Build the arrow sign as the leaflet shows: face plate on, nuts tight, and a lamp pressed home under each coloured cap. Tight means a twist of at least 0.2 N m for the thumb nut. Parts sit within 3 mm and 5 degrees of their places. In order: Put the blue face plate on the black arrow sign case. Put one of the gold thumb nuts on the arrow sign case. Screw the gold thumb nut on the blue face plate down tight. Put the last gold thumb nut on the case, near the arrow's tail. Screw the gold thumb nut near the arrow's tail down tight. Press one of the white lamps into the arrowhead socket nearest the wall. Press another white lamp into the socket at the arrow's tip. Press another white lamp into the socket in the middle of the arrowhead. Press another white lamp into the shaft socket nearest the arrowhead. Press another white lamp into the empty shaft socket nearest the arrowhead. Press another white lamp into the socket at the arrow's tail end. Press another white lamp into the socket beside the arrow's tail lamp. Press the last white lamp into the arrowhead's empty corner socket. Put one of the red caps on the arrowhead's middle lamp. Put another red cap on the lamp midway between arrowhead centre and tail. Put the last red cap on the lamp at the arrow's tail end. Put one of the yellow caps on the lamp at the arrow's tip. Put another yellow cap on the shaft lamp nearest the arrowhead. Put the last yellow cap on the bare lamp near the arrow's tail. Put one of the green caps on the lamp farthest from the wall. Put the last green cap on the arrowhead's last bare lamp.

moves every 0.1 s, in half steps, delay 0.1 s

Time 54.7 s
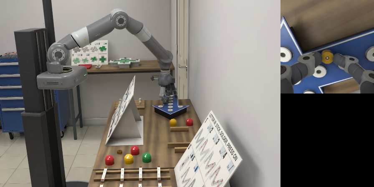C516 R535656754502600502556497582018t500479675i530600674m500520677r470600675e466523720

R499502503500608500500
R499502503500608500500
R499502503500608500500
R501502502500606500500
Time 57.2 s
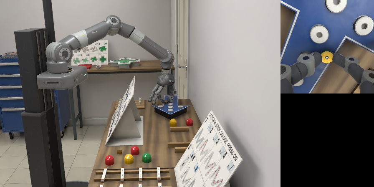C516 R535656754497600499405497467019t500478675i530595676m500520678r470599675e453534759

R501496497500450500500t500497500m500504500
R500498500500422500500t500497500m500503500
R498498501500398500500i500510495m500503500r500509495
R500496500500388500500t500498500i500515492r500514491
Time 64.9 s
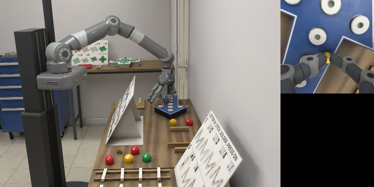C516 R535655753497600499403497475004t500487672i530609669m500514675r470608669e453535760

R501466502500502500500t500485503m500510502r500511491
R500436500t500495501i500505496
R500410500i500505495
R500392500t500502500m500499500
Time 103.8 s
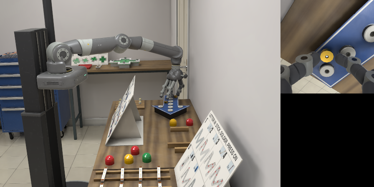C516 R554655782498600498426497433027t500475675i530597676m500525677r470599675e466561750

R499500498500398500500t500498501i500520486r500516489
R500498500500398500500i500514490r500513490
R500500500500398500500i500509493m500501501r500510492
R499502498501398502500
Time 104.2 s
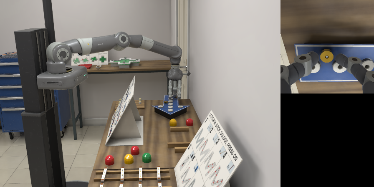C516 R554655782500600496496496400030t500472676i530620661m500526678r470618662e466558750

R500502500501412502500i500502498m500501500
R498506501500432500500t500499500
R499506498500458500500t500498500
R499506498500484500500
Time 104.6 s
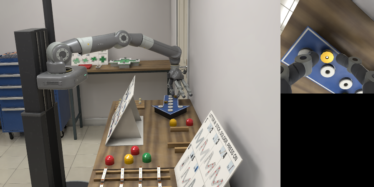C516 R554655782502600497559497419031t500473676i530624658m500526678r470624657e466555749

hold
Rt500498501
Ri500501499
R499508498t500503500m500496500
R499512498t500504500
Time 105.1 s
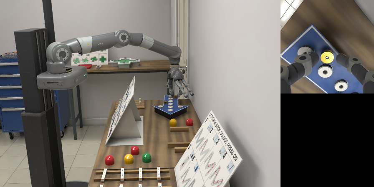C516 R554655782502600498565497424031t500472675i530624657m500527678r470624657e466554748

R499514498m500496500
Rt500503500m500496500
R500514496498504501500t500503501m500501500
R501514493498512501500t500499501m500499500
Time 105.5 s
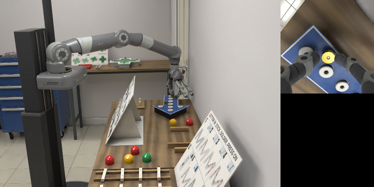C516 R554655783502600498565498424026t500475675i530625657m500524678r470624657e466555748

R501514493497530499500t500502499i500498502m500493498r500499501
R502514495497552499500t500503499i500494505m500491498r500497503
R503514497497574499500t500505499i500493506m500491497r500495504
R500508500497592499500i500492506m500494498r500495504
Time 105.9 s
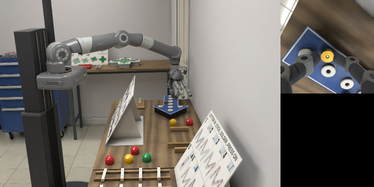C516 R554655782501600498552498415023t500475675i530624657m500521678r470624658e466556748

R500506500497602499500i500493506m500494498r500496503
R500504500498604501500t500505499i500493505m500493498r500494505
R500504500498604501500t500506498i500493505m500492497r500493505
R500504500499604498500t500507498i500496502m500490497r500493505
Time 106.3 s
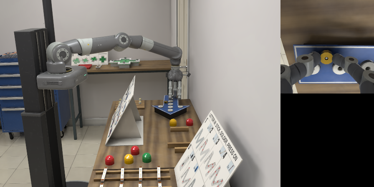C516 R554656782499600497477497403020t500476675i530614666m500519677r470618663e466560749

R500504500499604498500t500508498i500495503m500489497
R499504498500604500500t500508498i500495503m500488496r500495503
R499504498500592500500t500509497i500494504m500487495r500494503
R499504498498570501500t500510497i500494503m500485495r500494504
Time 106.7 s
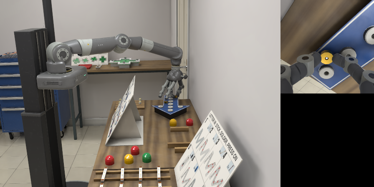C516 R554656782498600499415497447019t500477675i530608670m500519677r470610668e466562750

R499504498498544501500i500494503m500484495r500493504
Rt500511496i500495503m500483494r500493504
Rt500512496i500495502m500482493
Ri500495502r500495502
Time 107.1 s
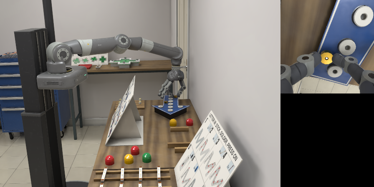C516 R554656782497600499402497479018t500477675i530601673m500519677r470602673e466562750

Rm500483494r500496502
R499502498t500505498i500501500m500492497r500499500
Rt500499500i500503499m500500501r500503499
R499500498t500498500m500502500
R499496498t500497500m500503500
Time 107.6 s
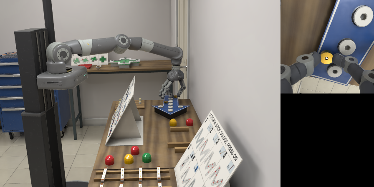C516 R554656782497600499402497479021t500476675i530598675m500520678r470599674e466562750

R500496500500488500500t500497500m500503500
R500496500500464500500m500502500
R500496500500438500500i500510494m500503500r500509495
R500496500500414500500i500516490m500503500r500515490
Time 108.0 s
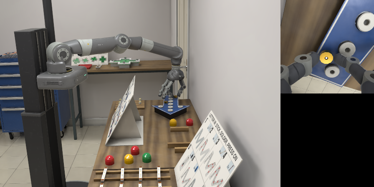C516 R554655782497600498408497461026t500473675i530599674m500522677r470601674e466562750

R500498500501402502500t500499500i500516490m500503500r500515490
R500500500501398502500t500499501i500513491r500514490
R499500498502398499500i500510493r500510492
R499498498502398499500i500508493r500507494
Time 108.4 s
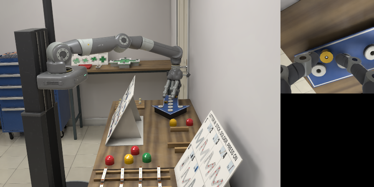C516 R554655782498600497459496409030t500472676i530617663m500526678r470620661e466561750

R500498500500398500500i500505496e496486502
R500504500500398500500i500503497m500501501r500505496
R501504502500404500500
R497502499500422500500
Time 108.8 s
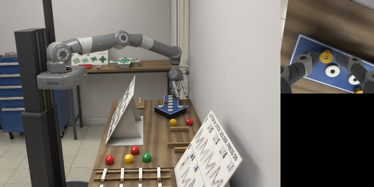C516 R554655782501600497536497407030t500473676i530624657m500526678r470623659e465556750

R496504500501446502500t500497500r500501499
R496504502501474502500
Rt500496501
Rt500495501i500499501
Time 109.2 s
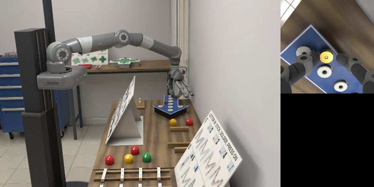C516 R554655782502600498565497424029t500474675i530624657m500527678r470625657e466554749

Rt500494502i500501500
Rt500501502m500494500
R498506501t500502501
R498508501t500503501m500494500
Rt500499500i500499500m500498499
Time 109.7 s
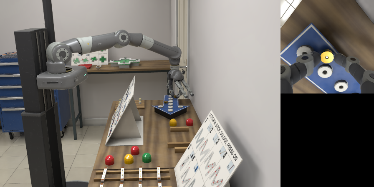C516 R554656782502600498565498424022t500477675i530625657m500522679r470625657e466555749

Rt500503499i500497503m500492497r500497502
R500506500499508498500t500508497i500493506m500484493r500493506
R500506500499522498500t500511496i500493506m500480492r500493506
R500504500498544501500i500492506r500492506
R500504500498566501500t500511497i500492506r500492506
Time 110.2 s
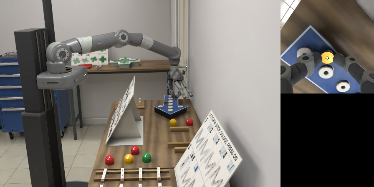C516 R554656782502600498562497421020t500478675i530621660m500521677r470620660e466554749

R500504500500586500500i500492506r500492506
R500504500500598500500i500492505r500492505
R501504497500604500500i500492505r500492505
R499504498498604501500i500492505r500492505
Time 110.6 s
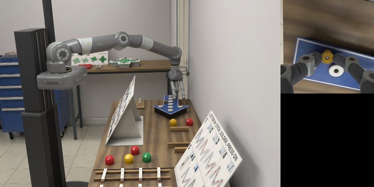C516 R554656782500600497503497400019t500478675i530610668m500520677r470610668e466558750

R499504498498604501500t500511496i500492505r500492505
R499504498498604501500
R499504498500604500500
R499504498500598500500
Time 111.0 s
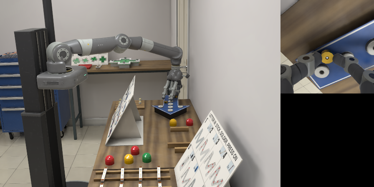C516 R554656782498600498432497427019t500478675i530601674m500520677r470601674e466562750

R499504498498578501500
R499504498498554501500
R497504499500528500500
hold
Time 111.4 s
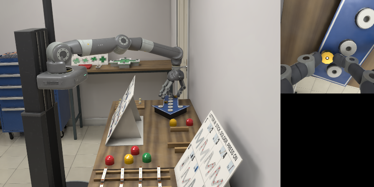C516 R554656782497600499404497473019t500478675i530600675m500520677r470599675e466563750

hold
R499502498t500510497m500483494
R499500498t500504499m500492498
R499498498t500499500m500501500
R499496498498498501500t500498500m500502500
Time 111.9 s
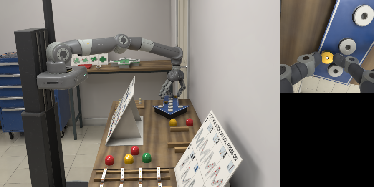C516 R554656782497600500402497480019t500478675i530600675m500520678r470599675e465562751

R499496498498478501500t500497500m500503500
R499496498500454500500t500497500
R498496501500428500500m500502500
R498496501500408500500i500508495m500502500r500508495
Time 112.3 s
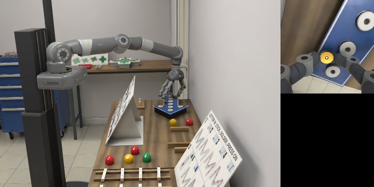C516 R554655782497600499407497463025t500475675i530600675m500523678r470599675e465562751

R500498500501398502500t500498500i500514491m500502500r500514491
R500498500501398502500i500515490m500502500r500519487
R499500498500398500500i500515489r500515489
R500500500502398499500i500512491m500501500r500512491
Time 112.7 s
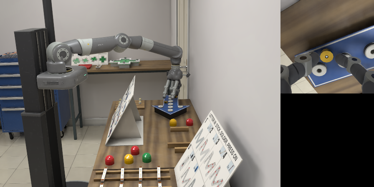C516 R554655782498600497457496410029t500473675i530611667m500525678r470612667e466560750

R500500500502398499500i500509493r500507494
R501502497500398500500t500499500i500505496
R500502500500410500500r500501499
R498504501500432500500t500499501r500505496
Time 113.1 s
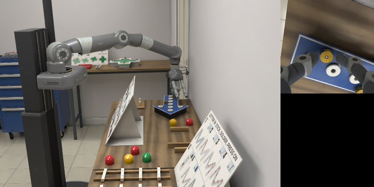C516 R554655782501600497534497406030t500472675i530624658m500526678r470621660e466555749

R497504499500458500500t500498501r500505496
hold
Rt500498501
hold
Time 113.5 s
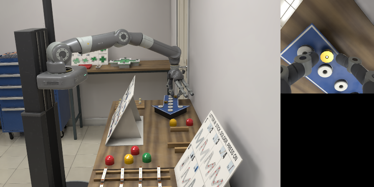C516 R554655782502600498565497424031t500472675i530624657m500526678r470625657e466553749

Rr500501499
R499508498498500501500t500503501m500495500
R500512500t500504500
R499514498
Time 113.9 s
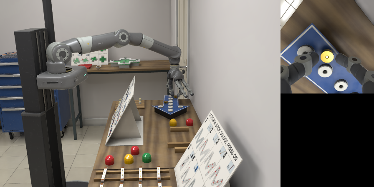C516 R554655782502600498565497424028t500473676i530624657m500524678r470623659e466554749

Rt500504500m500495500
R500514496498506501500m500500499
R500514496497514499500m500501500
R501514497497530499500t500501501m500499500
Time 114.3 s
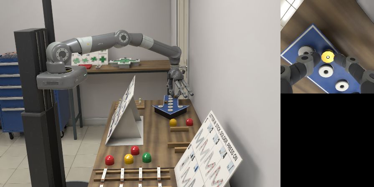C516 R554655782501600498563498423024t500476675i530624657m500523678r470623659e466555748

R503514497497552499500t500502499i500499500m500493498r500501499
R502506499497574499500t500502499i500497503m500490497r500498501
R502506499499592498500t500503499i500495504m500490497r500496503
R502506499499602498500i500492506m500491497r500496503
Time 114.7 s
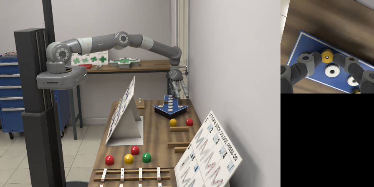C516 R554656782500600497533497406019t500478674i530623659m500520677r470621660e466557749

R502504499500604500500t500506498i500492506m500490497r500498501
R502504499500604500500t500507498i500492506m500490497r500500499
R501504497498604501500t500508497i500492505m500488496r500501499
R499504498498604501500i500492505m500487496r500502499
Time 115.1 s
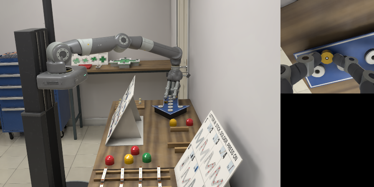C516 R554656782498600497449497414019t500477675i530613666m500520677r470611668e466561750

R501504497500604500500t500509497i500492505m500486495r500502498
R501502497500590500500t500510497i500493504m500485495r500502499
R499504498500570500500i500493504m500484494r500499501
R499504498498544501500t500512496i500493503m500483494r500494504
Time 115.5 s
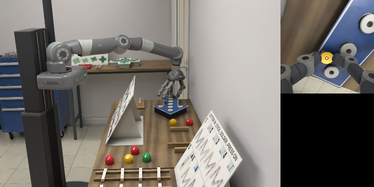C516 R554656782497600499406497467018t500477675i530604672m500519677r470612668e466563750

R499502498498518501500i500494503r500496503
hold
R499504498500502500500i500497502
hold
